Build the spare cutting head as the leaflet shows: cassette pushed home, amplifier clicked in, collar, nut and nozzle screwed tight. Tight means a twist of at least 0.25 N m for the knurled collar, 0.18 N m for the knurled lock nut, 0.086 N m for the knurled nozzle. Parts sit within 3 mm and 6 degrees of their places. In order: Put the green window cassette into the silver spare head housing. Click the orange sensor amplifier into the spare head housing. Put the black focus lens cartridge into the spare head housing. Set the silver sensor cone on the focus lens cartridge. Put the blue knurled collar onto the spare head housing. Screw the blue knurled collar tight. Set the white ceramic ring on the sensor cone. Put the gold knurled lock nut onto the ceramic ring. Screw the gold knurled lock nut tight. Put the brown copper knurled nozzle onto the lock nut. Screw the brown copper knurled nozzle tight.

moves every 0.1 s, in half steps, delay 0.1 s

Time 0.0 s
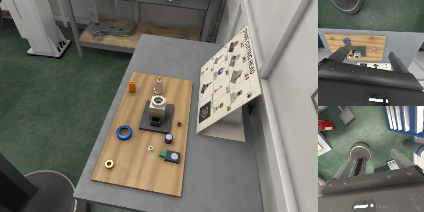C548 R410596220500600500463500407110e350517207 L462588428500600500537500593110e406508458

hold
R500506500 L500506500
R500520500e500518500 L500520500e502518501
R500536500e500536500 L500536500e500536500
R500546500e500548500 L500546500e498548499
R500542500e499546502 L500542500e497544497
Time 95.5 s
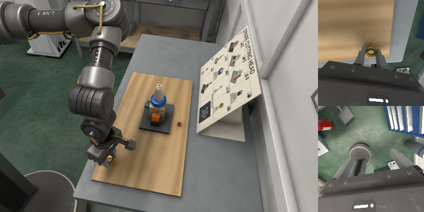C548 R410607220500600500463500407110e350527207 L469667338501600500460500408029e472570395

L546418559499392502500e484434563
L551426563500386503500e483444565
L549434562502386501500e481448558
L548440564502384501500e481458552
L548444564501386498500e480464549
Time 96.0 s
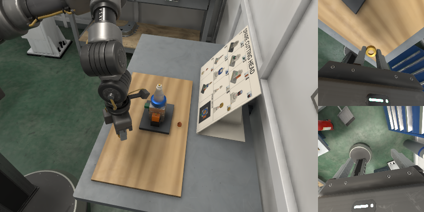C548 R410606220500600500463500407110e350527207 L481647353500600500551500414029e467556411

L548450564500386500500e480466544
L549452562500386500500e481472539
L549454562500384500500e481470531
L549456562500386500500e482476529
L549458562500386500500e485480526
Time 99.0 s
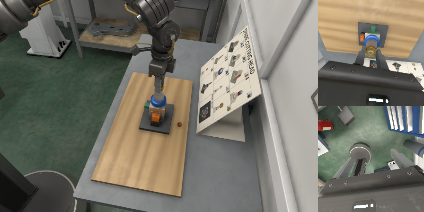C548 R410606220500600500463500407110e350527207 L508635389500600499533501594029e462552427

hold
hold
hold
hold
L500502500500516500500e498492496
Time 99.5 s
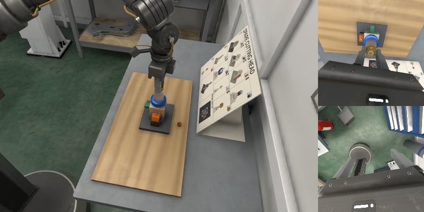C548 R410606220500600500463500407110e350527207 L508635389500600500533500594029e462552427

L500502500500538500500
L500502500500572500500
L500502500500600500500
L500502500500616500500
L500502500500622500500
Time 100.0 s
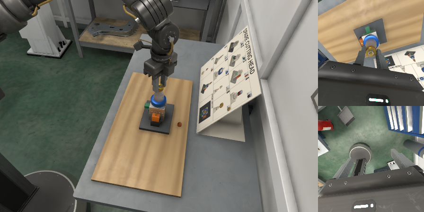C548 R410606220500600500463500407110e350527207 L508635389500600500583500556029e461549426

L500502500500622500500e501502498
L500502500501620498500
L500502500500620500500e503508503
L500502500500620500500
L500502500500620500500e502502501
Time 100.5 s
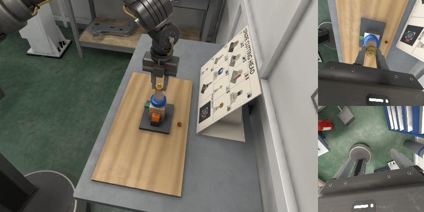C548 R410606220500600500463500407110e350527207 L508635389500600500590500456029e461549426

L500502500500620500500
L500502500500620500500e502504501
L500502500500622500500
L500502500500620500500e499502502
L500502500500618500500e500502503
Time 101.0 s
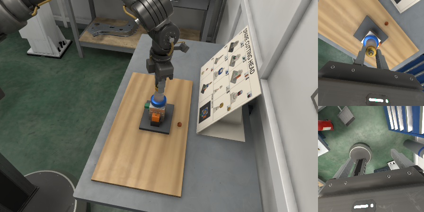C548 R410606220500600500463500407110e350527207 L508635389500600500507500400029e461549425

L500502500500620500500
L500502500500620500500e500504503
L500502500500620500500
L500502500500620500500e502506504
L500502500500618500500
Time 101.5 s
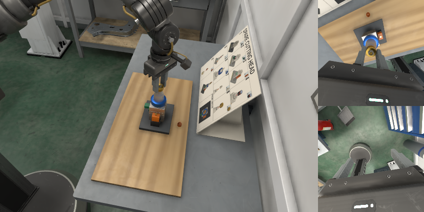C548 R410606220500600500463500407110e350527207 L508635389500600500417500444029e461549426

L500502500500620500500e502504501
L500502500500620500500
L500502500500618500500e502504501
L500502500500598500500
L500502500500576500500
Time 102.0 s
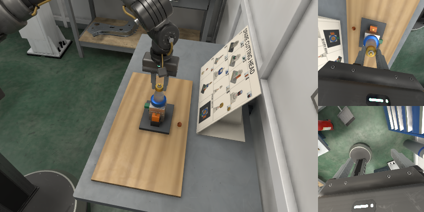C548 R410606220500600500463500407110e350527207 L508635389500600500407500538029e461549426

L500500500500544500500
hold
hold
hold
L500502500500500500510
hold
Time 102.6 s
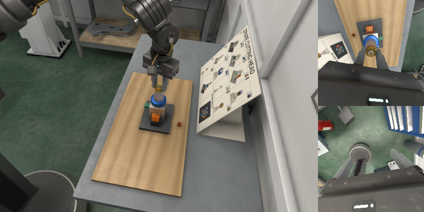C548 R410606220500600500463500407110e350527207 L508635389500600500416500555029e461548425

hold
hold
L500498500500492500500
L500498500500476500500
L500498500500446500500
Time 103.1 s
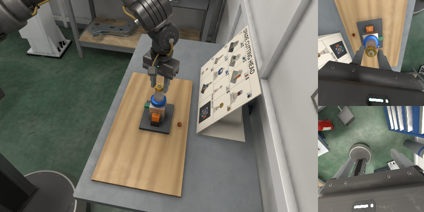C548 R410606220500600500463500407110e350527207 L509635389500600500413500549039e461548425

L500500500500414500500
L500500500500390500500
L500502500500380500500
L500500500500380500500
L499500502500380500500e502508504
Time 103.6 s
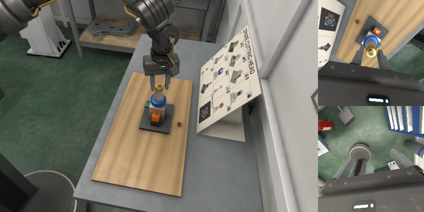C548 R410606220500600500463500407110e350527207 L509636389500600500407500462039e462553427

L499498502500382500500
L498500499500380500500e498494499
L500500500500380500500
L500500500500380500500e498496499
L500500500500380500500e498496499
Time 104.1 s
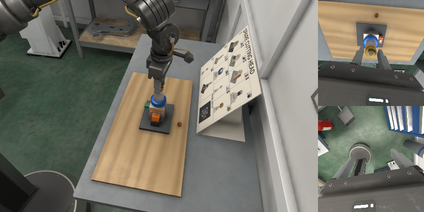C548 R410607220500600500463500407110e350527207 L509635389500600500485500401039e463553427

L500500500500380500500
L500498500500380500500e500500500
L499500502500380500500
L498500499500380500500e498496499
L500500500500380500500e498496499
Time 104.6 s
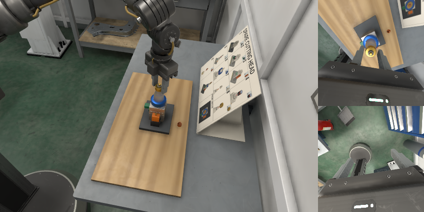C548 R410606220500600500463500407110e350527207 L508635389500600500578500437039e462554428

L500500500500380500500
L500500500500380500500e500500500
L500500500500380500500
L500500500500380500500e498492496
L499500502500380500500
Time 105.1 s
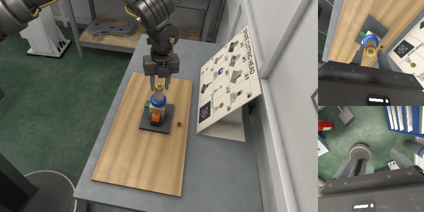C548 R410606220500600500463500407110e350527207 L509636389500600500593500536039e462553427

L498498499500382500500e498496499
L500500500499392502500e498496499
L500500500499410502500
L500500500500440500500
hold
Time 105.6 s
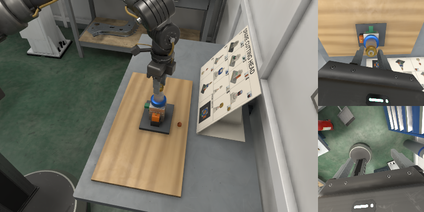C548 R410606220500600500463500407110e350527207 L509635389500600500536500593039e462553427

L499500502500492500500
hold
L500500500500500500482
hold
hold
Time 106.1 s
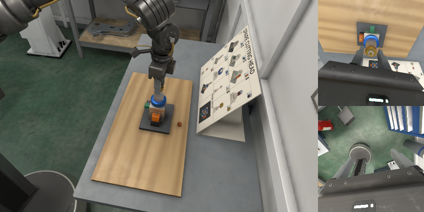C548 R410606220500600500463500407110e350527207 L509635389500600500533500595033e463554427

hold
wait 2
L500500500500510500500
L500500500500526500500
L500500500500554500500
L500500500500586500500e494482495
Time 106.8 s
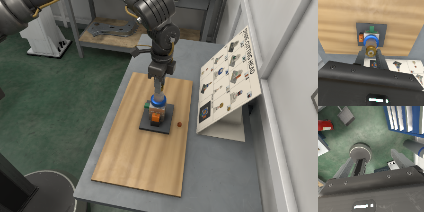C548 R410606220500600500463500407110e350527207 L509636389500600500544500590029e462553427

L500500500500608500500
L500500500500618500500
L500500500500620500500
L500500500500620500500
L500498500500620500500e497492497
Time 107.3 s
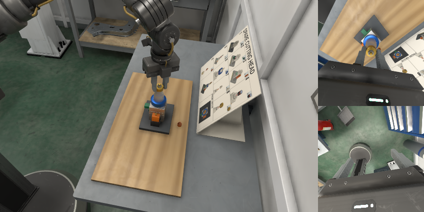C548 R410606220500600500463500407110e350527207 L508636389500600500599500517029e461549425

L500498500500620500500e500502503
L500498500500620500500
L502498501500620500500e500500500
L502498501500620500500
L502498501500618500500e500502503
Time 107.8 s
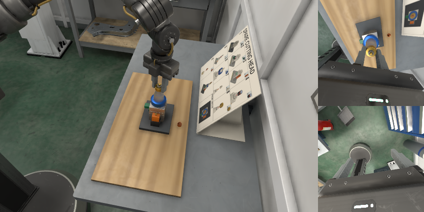C548 R410606220500600500463500407110e350527207 L508636389499600500564500423029e461549425

L502498501498620499500
L503498500498620499500e500504503
L501498498500620497500
L501498498500620497500e499498502
L501498498500620500500e499498502
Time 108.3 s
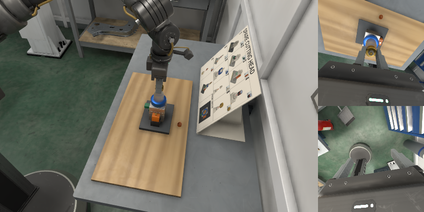C548 R410606220500600500463500407110e350527207 L508636389500600500466500406029e461549426

L501498498500620500500
L501498498500620500500e500502500
L501498498500620500500
L501498498500620500500e500506506
L501498498500622500500
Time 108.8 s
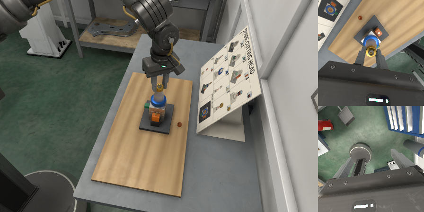C548 R410606220500600500463500407110e350527207 L508636389500600500402500481029e461549426

L501498498500610500500e500502503
L501498498500590500500
L498498499500560500500
hold
L498498499500508500500
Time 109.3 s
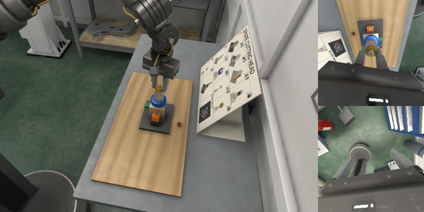C548 R410606220500600500463500407110e350527207 L509636389500600500416500554029e461549426

hold
hold
L498498499500500500510
hold
hold
hold
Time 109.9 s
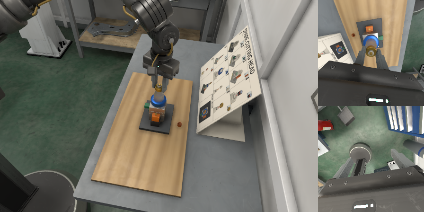C548 R410606220500600500463500407110e350527207 L508636389500600500417500555037e461549426

L500500500500498500500
L502500501500484500500
L502502501500464500500
L500502500500430500500
L500502500500400500500
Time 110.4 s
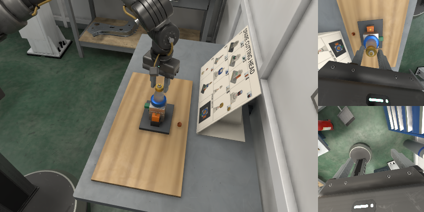C548 R410606220500600500463500407110e350527207 L509636389500600500409500541039e461550426

L499500502500382500500
L500498500500380500500
L500500500500380500500e502508504
L500500500500382500500e500500500
L497500500500380500500
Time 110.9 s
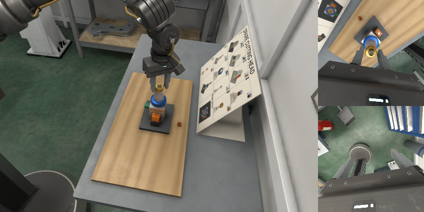C548 R410606220500600500463500407110e350527207 L509636389500600500417500444039e462553427

L498498499500380500500e499498502
L500500500500380500500
L500500500500380500500e498492496
L499502502500380500500
L500498500500380500500e498496499
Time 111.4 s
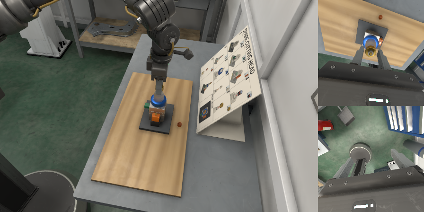C548 R410607220500600500463500407110e350527207 L508636389500600500506500400039e462553427

L500498500500382500500e498496499
L500500500500382500500
L500500500500380500500e500500500
L500500500500380500500
L500500500500380500500e498492496
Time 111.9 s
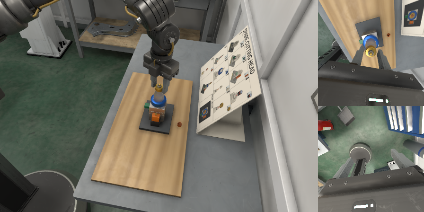C548 R410606220500600500463500407110e350527207 L509636389500600500589500455039e462553427

L499500502500380500500
L499498502500380500500e500500500
L500500500500380500500e500500500
L500500500500380500500
L498500499500384500500e500500500
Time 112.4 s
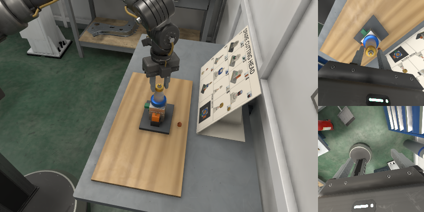C548 R410606220500600500463500407110e350527207 L509636389500600500584500554039e463554427

L500500500499402502500e498496499
L500500500500424500500
L500498500500456500500
hold
hold
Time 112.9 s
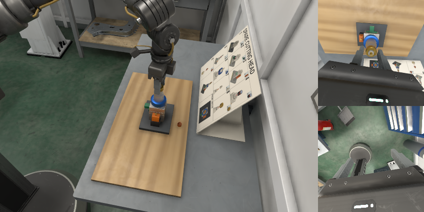C548 R410606220500600500463500407110e350527207 L509636389500600500533500594039e463554427

L499502502500500500483
hold
L500500500
hold
hold
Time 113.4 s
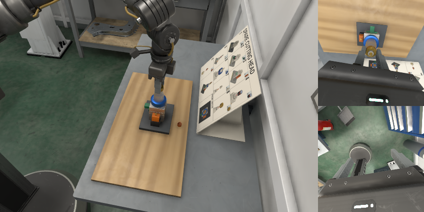C548 R410606220500600500463500407110e350527207 L508636389500600500533500595030e463554427

hold
L500498500500504500492
L500498500500518500500
L500498500500536500500
L500498500500570500500
L500498500500600500500e495482493
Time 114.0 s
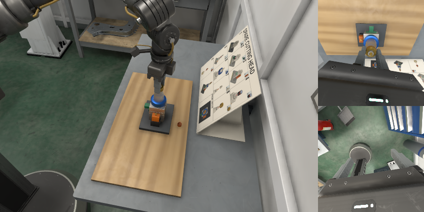C548 R410606220500600500463500407110e350527207 L508636389500600500549500587029e462553427

L500498500500616500500
L500498500500620500500
L500498500500620500500
L500498500500618500500
L500498500500620500500e498494496
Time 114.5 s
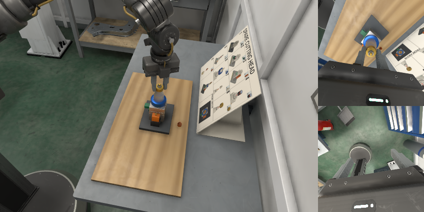C548 R410606220500600500463500407110e350527207 L508636389500600500600500506029e461549426

L500498500500620500500e500502500
L500498500500622500500
L500498500500620500500e500500500
L500498500500618500500
L500498500500620500500e502504501
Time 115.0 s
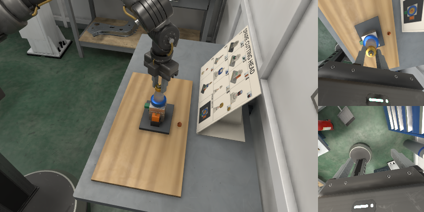C548 R410606220500600500463500407110e350527207 L508636389500600500556500417029e461549426

L500498500500622500500
L500498500500620500500e502502501
L500498500500620500500
L500498500500620500500e500504503
L500498500498620499500
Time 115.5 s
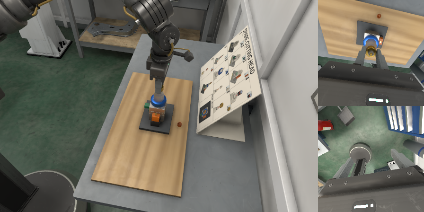C548 R410606220500600500463500407110e350527207 L508636389500600500457500410029e461549425

L500498500498620499500e499504507
L500498500500620500500
L500498500500620500500e501500498
L500498500500620500500
L500498500500618500500e498496499
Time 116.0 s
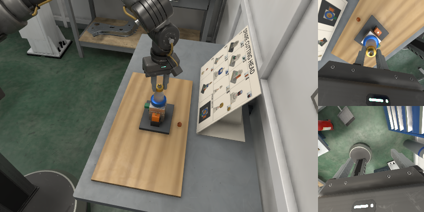C548 R410606220500600500463500407110e350527207 L508636389500600500400500492029e461549426

L500498500500600500500e502504501
L500498500500576500500
L500498500500544500500
hold
hold
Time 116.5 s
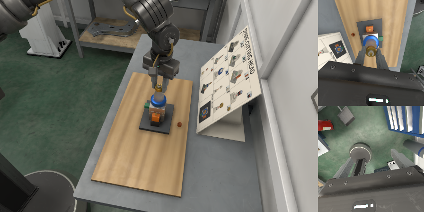C548 R410606220500600500463500407110e350527207 L508636389500600500416500555029e461549426

hold
hold
L500498500500500500510
hold
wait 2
L500500500500498500500
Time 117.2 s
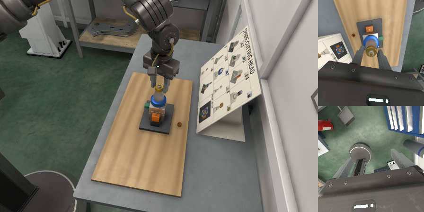C548 R410606220500600500463500407110e350527207 L509636389500600500417500555039e461549426

L500500500500484500500
L500500500500464500500
L500502500500430500500
L500502500500400500500
L499500502500382500500
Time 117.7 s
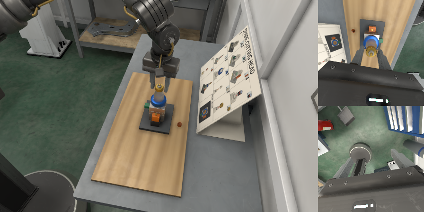C548 R410606220500600500463500407110e350527207 L509636389500600500401500514039e462551427

L499498502500380500500
L499500502500380500500e502504501
L498500499500380500500
L498500499500380500500e501500498
L500500500500380500500e498496499
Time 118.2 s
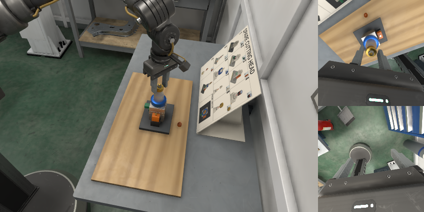C548 R410606220500600500463500407110e350527207 L508636389500600500438500422039e463554428

L500500500500380500500
L500500500500380500500e500498497
L500500500500382500500
L500498500500380500500e500496497
L500498500500382500500e500496497
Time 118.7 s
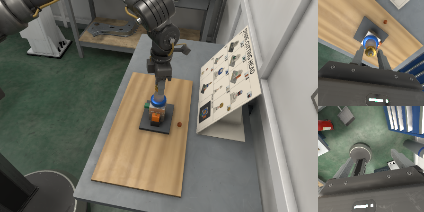C548 R410606220500600500463500407110e350527207 L509636389500600500536500407039e463554428

L500500500500380500500
L500500500500380500500e500500500
L499500502500380500500
L500498500500380500500e498492496
L497500500500380500500
